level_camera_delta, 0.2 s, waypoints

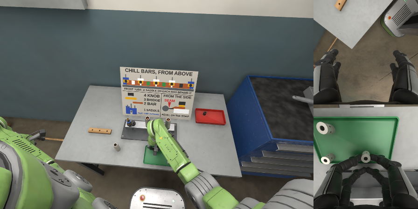R 0 864 295, 0 100 0, -100 0 8, 14, tips 18 -14 146, 18 16 146, -18 6 145, -18 -5 146. L -499 637 181, 0 100 0, 58 0 -82, 126, tips 18 74 147, 18 -74 146, -18 -74 147, -18 74 147. Base. Head 5 55. Camera 1656, 0 82 57, 100 0 0

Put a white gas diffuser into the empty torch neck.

R498481501500500500486t500511495i500483493m500486493r500515493 L500500500500500500500t500500500i500501500m500500500r500500500 B500500500
